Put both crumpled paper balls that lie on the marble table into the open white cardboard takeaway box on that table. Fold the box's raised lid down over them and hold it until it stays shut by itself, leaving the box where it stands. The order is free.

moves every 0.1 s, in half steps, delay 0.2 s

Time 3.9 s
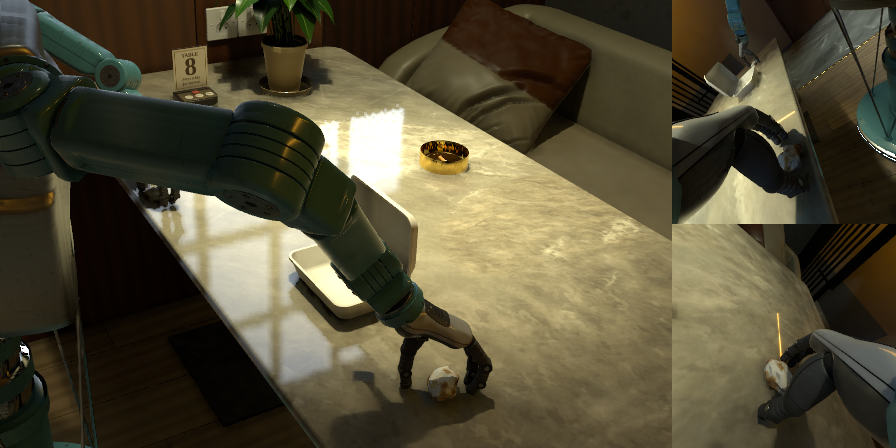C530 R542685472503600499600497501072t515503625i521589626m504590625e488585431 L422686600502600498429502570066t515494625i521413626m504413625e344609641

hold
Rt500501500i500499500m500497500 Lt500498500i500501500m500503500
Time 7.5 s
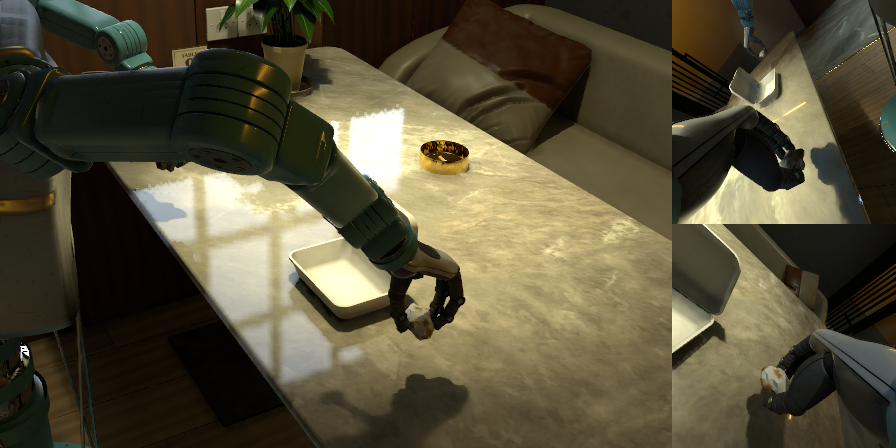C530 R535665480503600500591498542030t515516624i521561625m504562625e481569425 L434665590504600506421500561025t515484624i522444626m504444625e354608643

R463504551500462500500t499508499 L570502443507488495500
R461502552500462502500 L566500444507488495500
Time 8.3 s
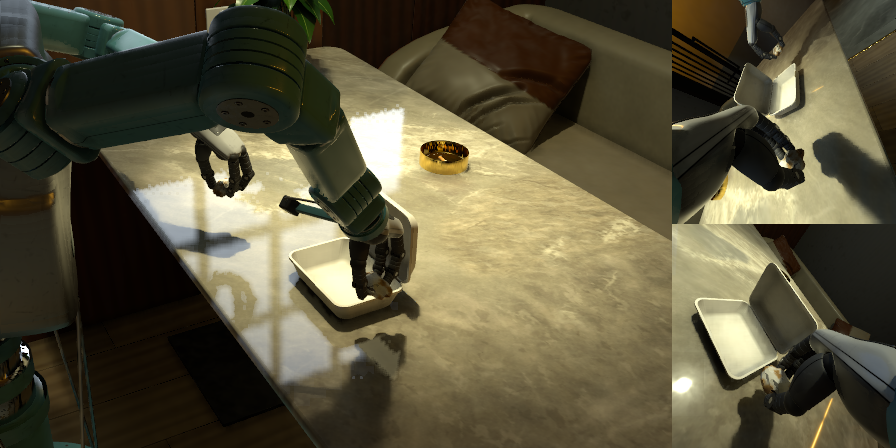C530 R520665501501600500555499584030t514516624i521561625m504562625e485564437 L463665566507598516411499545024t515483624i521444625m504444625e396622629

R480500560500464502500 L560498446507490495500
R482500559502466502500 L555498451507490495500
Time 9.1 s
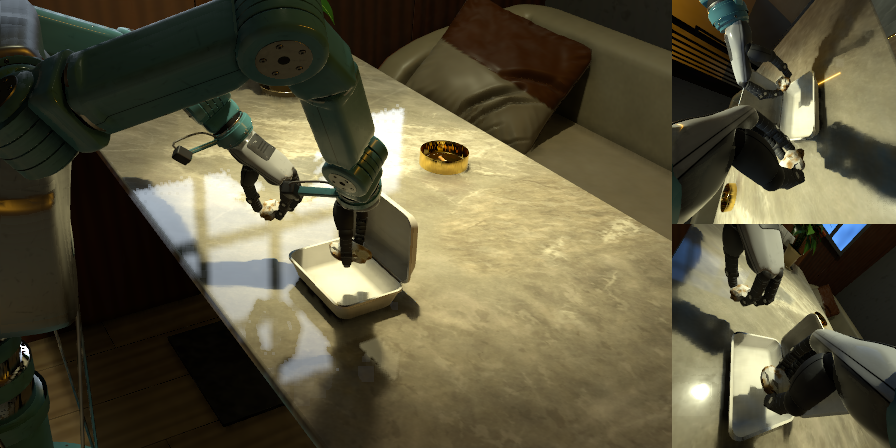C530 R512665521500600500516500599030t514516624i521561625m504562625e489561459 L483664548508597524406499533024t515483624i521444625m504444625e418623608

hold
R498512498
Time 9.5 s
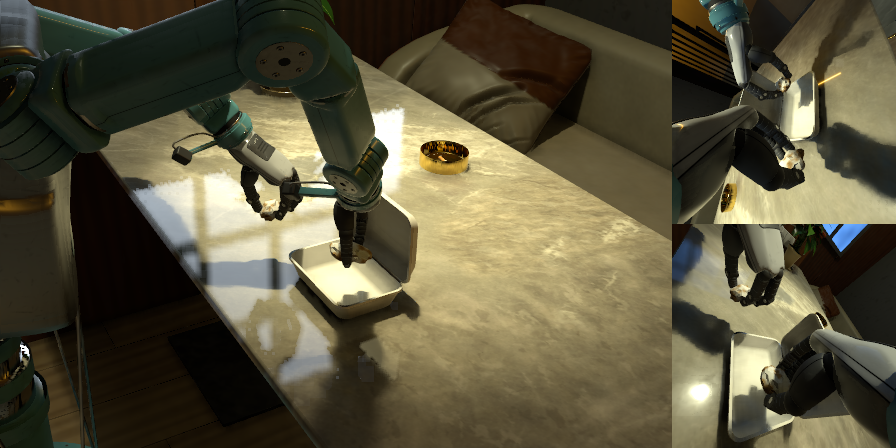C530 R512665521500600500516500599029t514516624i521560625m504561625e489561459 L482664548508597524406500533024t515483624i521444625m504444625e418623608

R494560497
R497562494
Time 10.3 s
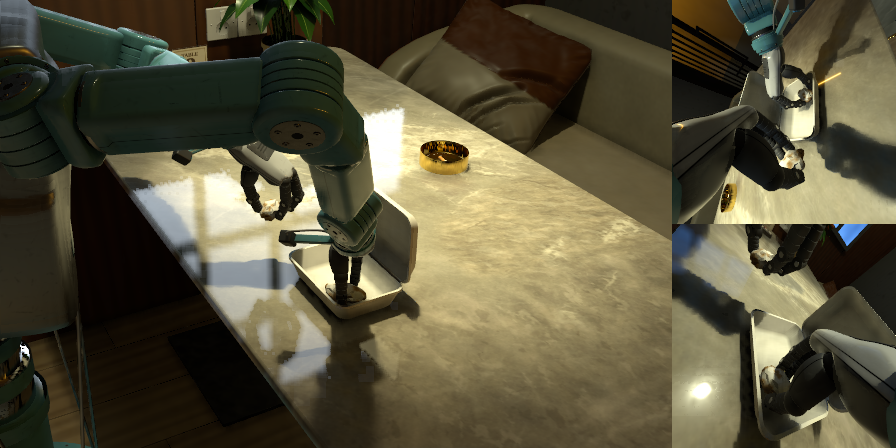C530 R511683520500600500516500599029t514516624i521560625m504561625e495579455 L482664548508597524406500533024t515483624i521444625m504444625e418623608

hold
hold
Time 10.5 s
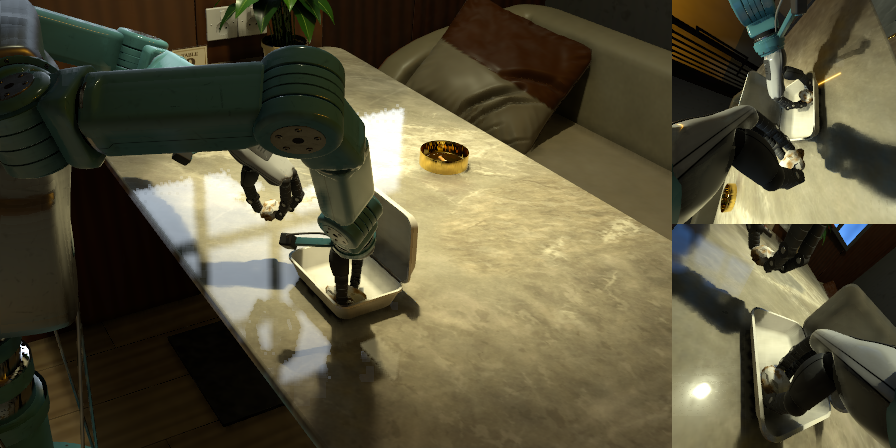C530 R511684520500600500516500599029t514516624i521560625m504561625e495580455 L482664548508597524406500533024t515483624i521444625m504444625e418623608

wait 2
Lt499491499m501504499
hold
Rt500507499i500497499m501498499
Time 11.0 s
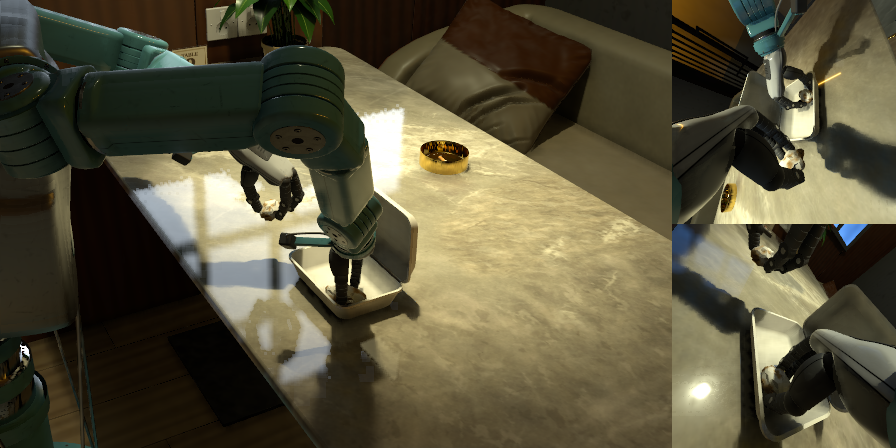C530 R511684520500600500516500599029t514516624i521560625m504561625e495580455 L482664548508597524406500533024t515483624i521444625m504444625e418623608

R500498502t500503500i500499500m500499500e501494510
Rt500499500i500501500m500501500
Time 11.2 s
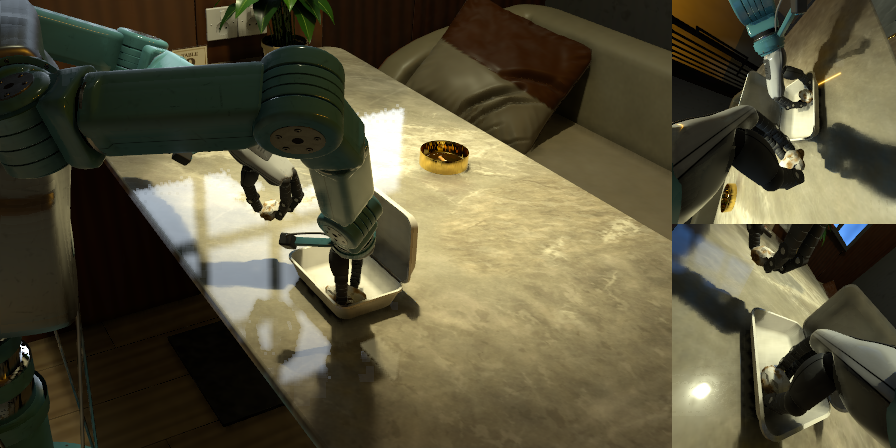C530 R511684520500600500516500599029t514516624i521560625m504561625e495580455 L482664548508597524406500533024t514483625i521444625m504444625e418623608

R502496502i500501500
R500494500t500498500i500502500m500502500
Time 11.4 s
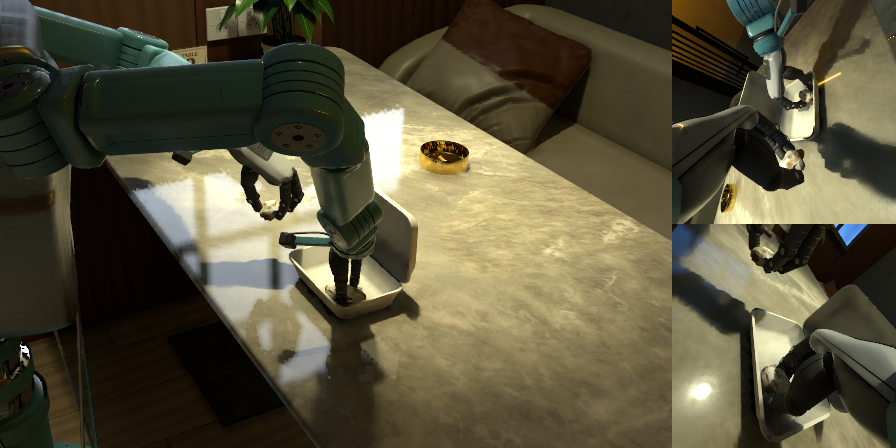C530 R511684521500600500516500599030t514516624i521561625m504562625e495579456 L482664548508597524406500533024t514484625i521445625m504444625e418623608

R500484500t500498500i500502500m500502500 Lt501490499m500504498
R500470500t500496500i500505500m500505500
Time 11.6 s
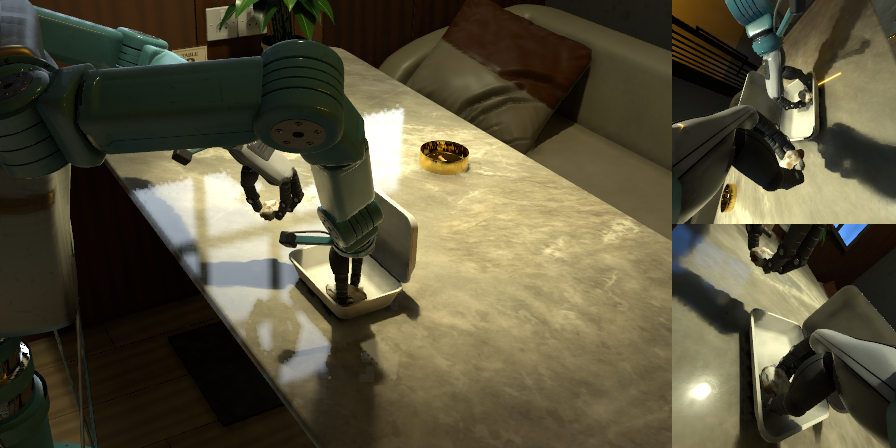C530 R511683521500600500516500599032t514515624i521562625m504562625e495579456 L482664548508597524406500533024t514484625i521445625m504444625e418623608

R500442500500502500500t501492500i500516500m500516500
R500416500500506500500t501490500i500520500m500518500
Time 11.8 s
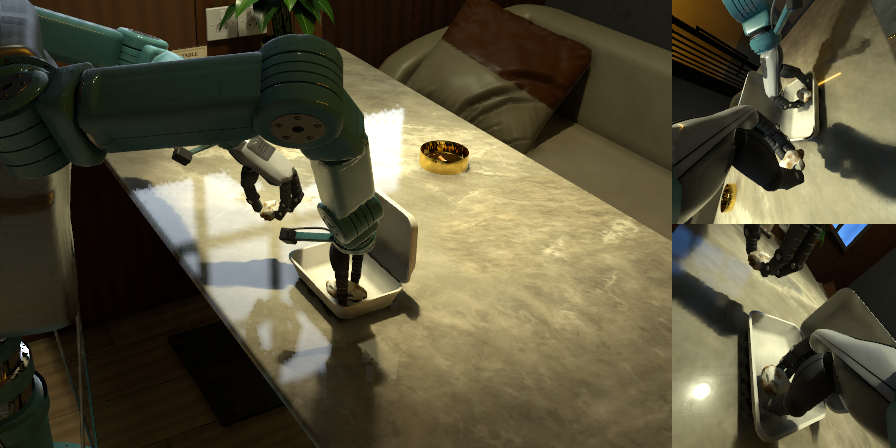C530 R511681521500600500516500599035t514514624i521563625m504564625e494577456 L482664548508597524406500533024t514483625i521445625m504444625e418623608

R496396498500516500500t501494500m500515500 L509500495
R494390495500526500500t500499500 L521500490
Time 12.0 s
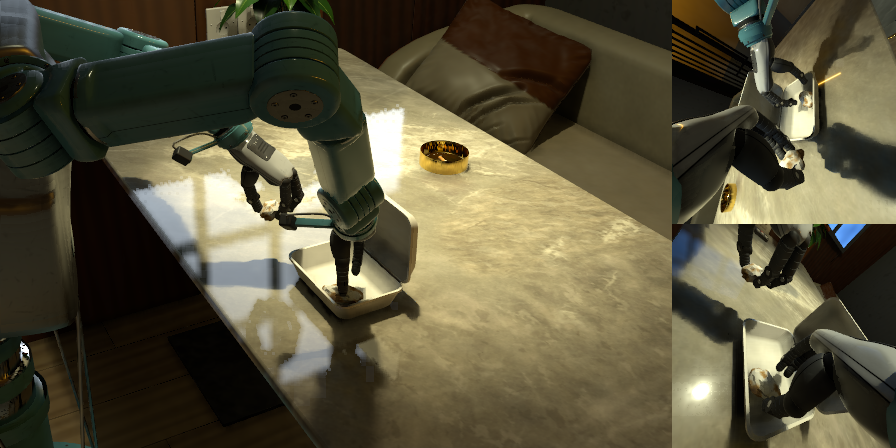C530 R512674521501600501517499598048t514509624i521572626m504573625e493571457 L483664548508597524406500533024t514483625i521445625m504445625e418623608

R494414495500524500500t500503500 L525500486
R496448496498518500500t500504500 L523502486
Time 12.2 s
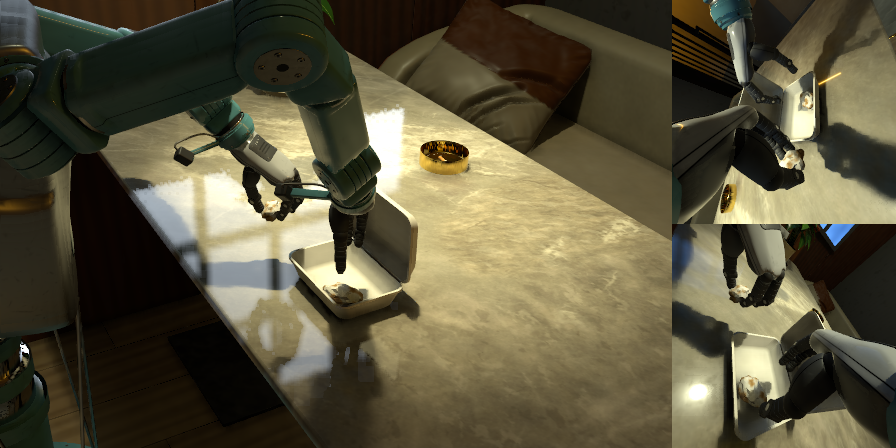C530 R511662520501600501525499597062t515505624i521582626m504582625e489561456 L484664548508597524406500533024t514483625i521445625m504445625e418623607

R500468498498512500500t500504500 L521504486
R500470498500510502500e482478496 L521502486
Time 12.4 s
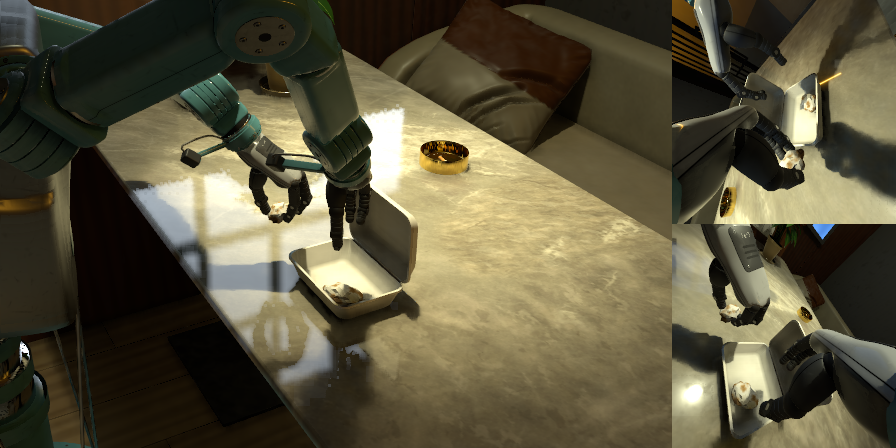C530 R510654520501600501533499595061t515507624i521583625m504583625e485553454 L486664546508597524406500533024t514483625i521445625m504445625e420623605

R498468498500510502500e485484484 L521502486
R498466498500510502500e486490477 L519502486
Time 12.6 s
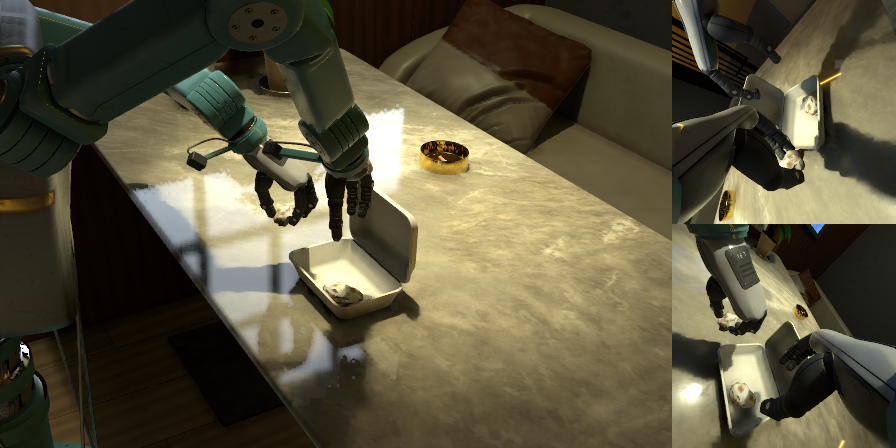C530 R511651520501600500537499593059t515509624i521584625m504583625e483550454 L489665545508597524406499533024t514483625i521445625m504445625e421622603

R500466500500510500500e486490475 L521504486
R509454507500518500500e486490479 L541510474e522486462
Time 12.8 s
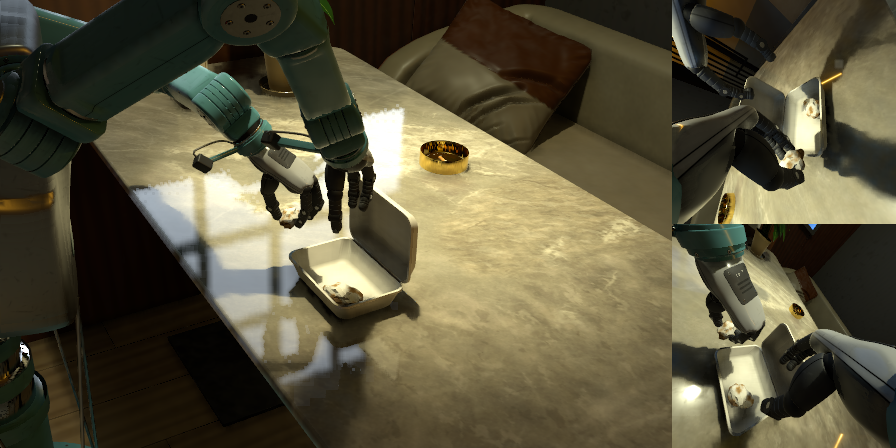C530 R510647519501600500540499592059t515510624i521584625m504583625e481548452 L491665543508597524406500533024t514483625i521445625m504445625e422622600

R521438516500530500500e488490481 L564518460e534472439
R541454532500536500500e508508503 L566534460e529484432
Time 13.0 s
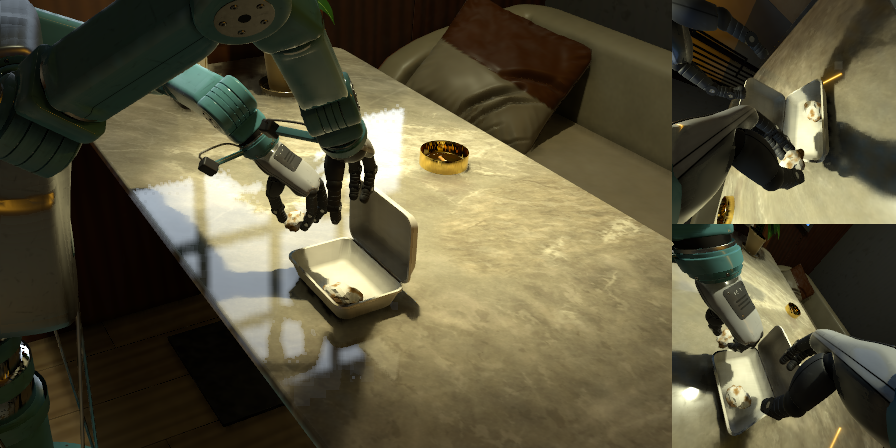C530 R511643519501600500544500590059t515510624i521584625m504583625e480547450 L494665541508597524406499533024t514483625i521445625m504445625e424622598

R559482550500536500500e529530529 L553554471
R555504552500528500500e535538536 L529564487
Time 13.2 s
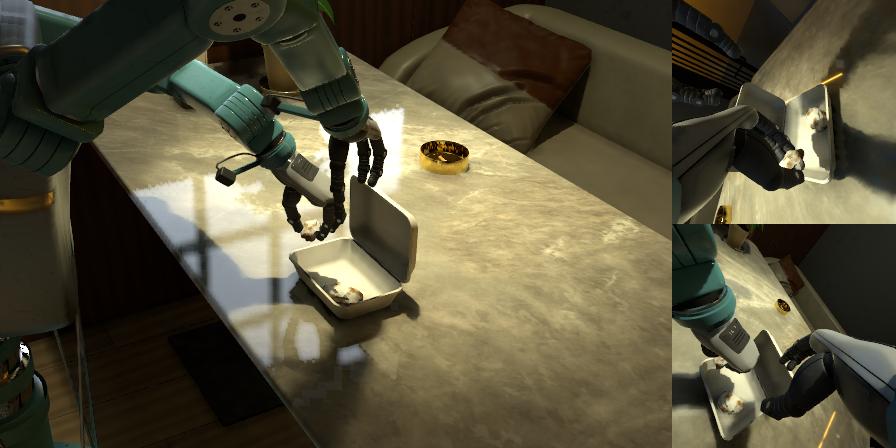C530 R513636522501600500555499584059t515510624i521584625m504583625e478546448 L501668537508597524406499533024t514483625i521445625m504445625e427619592

R538508538500518500500e528532527 L510562497
R518504518500510498500e515518514 L498548500t502490499i499504499m500504498
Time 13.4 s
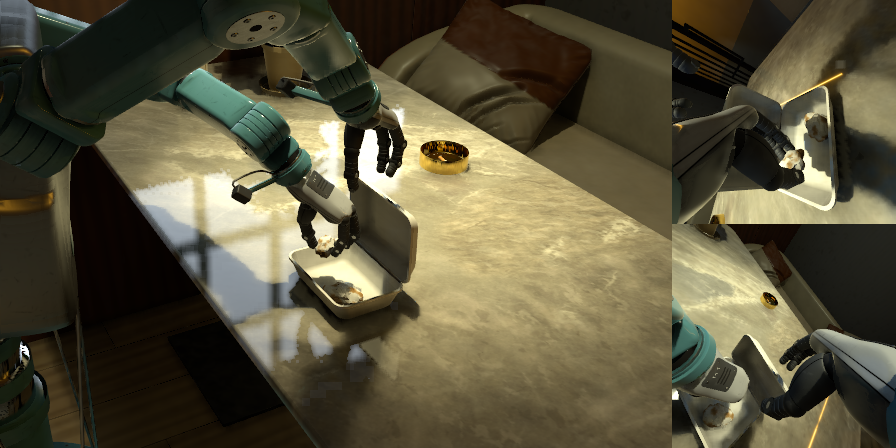C530 R520636528500600500565500576059t515510624i521584625m504583625e481549450 L506674534507597524406499533024t514483625i521445625m504445625e429619585

Re506508503 L496536500
L498522500e493520493
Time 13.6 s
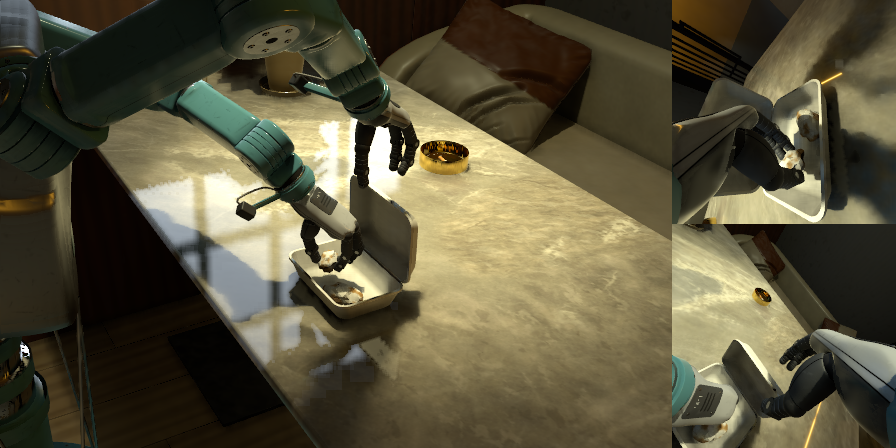C530 R523637531500600500569500572059t515510624i521584625m504583625e484553454 L507680534508597524406499533024t514483625i521445625m504445625e429622582

R500500500
hold
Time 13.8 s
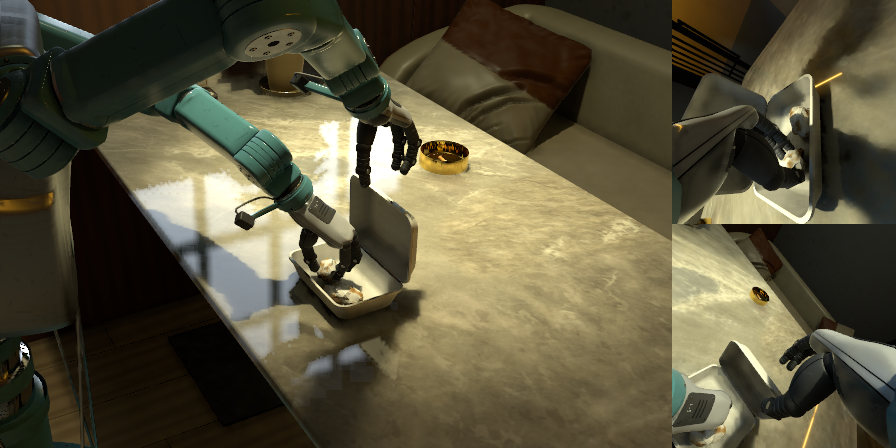C530 R523637531501600500570500572059t515510624i521584625m504583625e485553454 L506684534508597524406499533024t516483625i521444626m504445625e428624581

hold
R500504500t500499500i500502500m500502500 Lt499492499
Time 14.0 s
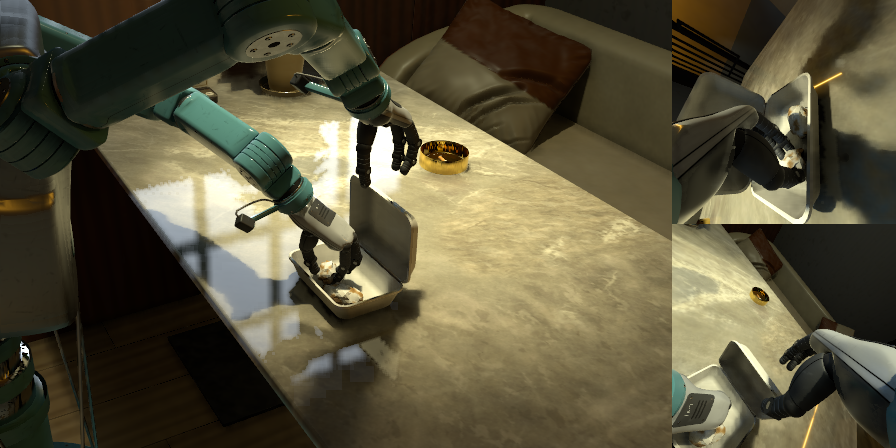C530 R523637531501600500570500572059t515510624i521584625m504583625e485554454 L506684534508597524406500533024t516483625i521444626m504445625e427626581

R500506500t500493500i500507500m500507500e507512495 L500498500t500497499i500502499m500501499
R500508500t500487500i500512500m500513500e509518491 L500496500t500501500i500499500m500499500
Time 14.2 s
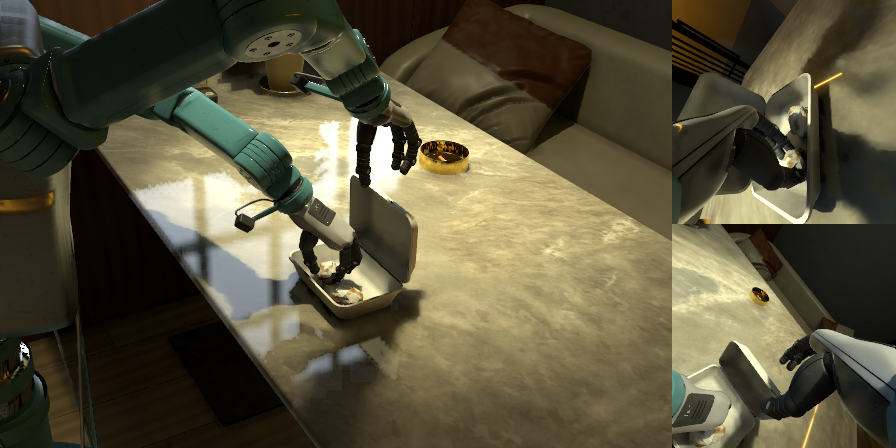C530 R523637531501600500570500572059t515510624i521584625m504583625e485554454 L506684534508597524406500533024t516483625i521444626m504445625e427626581

R500508498t500483500i500516500m500517500e507516491 L500492498
R500508498t500484499i500516499m500517500e507516491 L500484500t500501500i500498500m500498500
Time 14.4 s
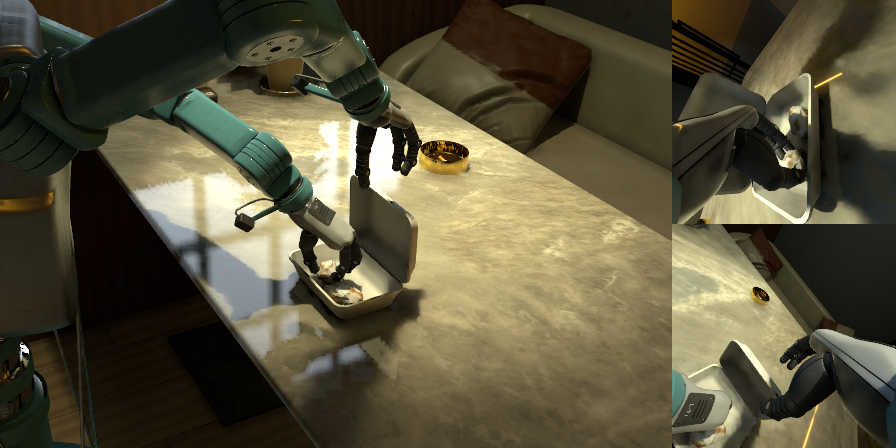C530 R523637531501600500570500572066t515507624i521588626m504587625e485554454 L506684534508597524406500533025t516484625i521444626m504444625e427626581

R498506500e507516491 L498470502t500502500i500497500m500498500
R500506500e507516493 L498444502t500504500i500495500m500495500
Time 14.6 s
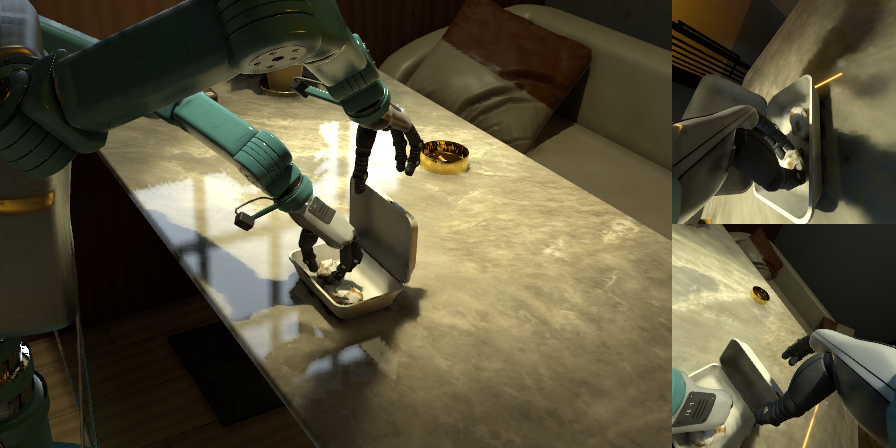C530 R523638531501600500570500572083t515498625i521596626m504596625e486556453 L506683534508597524406500533027t516485625i521443626m504444625e427625581

R500508500e507516495 L494424501t500507499i500485499m500483500
R502508500t500499500e505514492 L479418506t500510499i500479499e511456535
